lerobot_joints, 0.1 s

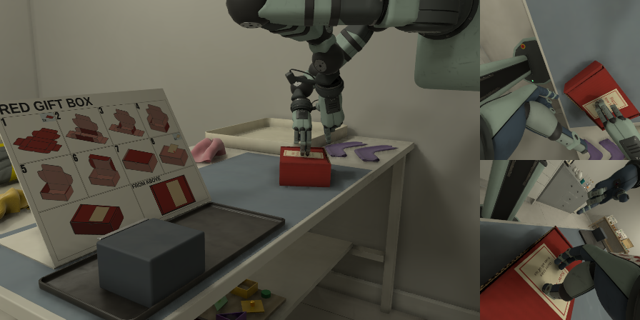R joints 100 5 23 69 -11 -52 -114, 482 -49 856, 0 0 -100, -58 81 0, 39, tips 13 13 104, 20 65 105, 5 65 105, -8 34 56. L joints 92 42 78 138 53 19 137, 370 36 957, 57 -71 -42, 46 -16 87, 61, tips 13 11 103, 13 -89 104, 5 -37 62, -8 -34 55. Torso joints 784. Base. Camera -219 1002 1123, 66 -72 -23, -74 -67 1
{"right_j1.pos": 99.8, "right_j2.pos": 5.0, "right_j3.pos": 23.5, "right_j4.pos": 68.8, "right_j5.pos": -11.4, "right_j6.pos": -52.4, "right_j7.pos": -114.2, "right_grip.pos": 48, "right_thumb_x.pos": 12.8, "right_thumb_y.pos": 13.5, "right_thumb_z.pos": 104.4, "right_index_x.pos": 20.0, "right_index_y.pos": 65.1, "right_index_z.pos": 105.3, "right_middle_x.pos": 5.2, "right_middle_y.pos": 64.8, "right_middle_z.pos": 105.1, "right_ring_x.pos": -8.3, "right_ring_y.pos": 33.8, "right_ring_z.pos": 55.6, "left_j1.pos": 92.1, "left_j2.pos": 42.1, "left_j3.pos": 77.9, "left_j4.pos": 137.7, "left_j5.pos": 53.2, "left_j6.pos": 18.7, "left_j7.pos": 137.0, "left_grip.pos": 75, "left_thumb_x.pos": 12.7, "left_thumb_y.pos": 10.6, "left_thumb_z.pos": 103.2, "left_index_x.pos": 12.7, "left_index_y.pos": -88.9, "left_index_z.pos": 103.7, "left_middle_x.pos": 5.0, "left_middle_y.pos": -36.7, "left_middle_z.pos": 62.2, "left_ring_x.pos": -8.1, "left_ring_y.pos": -34.1, "left_ring_z.pos": 55.0, "t1.pos": 784.4, "forward.pos": 0.0, "left.pos": 0.0, "turn_left.pos": 0.0}

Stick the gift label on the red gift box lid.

{"right_j1.pos": 102.6, "right_j2.pos": 7.9, "right_j3.pos": 24.4, "right_j4.pos": 75.7, "right_j5.pos": -7.7, "right_j6.pos": -49.5, "right_j7.pos": -117.8, "right_grip.pos": 49, "right_thumb_x.pos": 12.7, "right_thumb_y.pos": 13.7, "right_thumb_z.pos": 104.4, "right_index_x.pos": 20.0, "right_index_y.pos": 64.7, "right_index_z.pos": 105.3, "right_middle_x.pos": 5.2, "right_middle_y.pos": 65.1, "right_middle_z.pos": 105.7, "right_ring_x.pos": -8.3, "right_ring_y.pos": 33.8, "right_ring_z.pos": 54.9, "left_j1.pos": 92.0, "left_j2.pos": 42.0, "left_j3.pos": 77.8, "left_j4.pos": 138.0, "left_j5.pos": 53.2, "left_j6.pos": 19.1, "left_j7.pos": 137.2, "left_grip.pos": 75, "left_thumb_x.pos": 12.6, "left_thumb_y.pos": 10.9, "left_thumb_z.pos": 102.8, "left_index_x.pos": 12.6, "left_index_y.pos": -88.6, "left_index_z.pos": 103.5, "left_middle_x.pos": 5.0, "left_middle_y.pos": -36.8, "left_middle_z.pos": 62.3, "left_ring_x.pos": -8.1, "left_ring_y.pos": -34.2, "left_ring_z.pos": 54.3, "t1.pos": 786.0, "forward.pos": 0.1, "left.pos": 0.0, "turn_left.pos": 0.0}
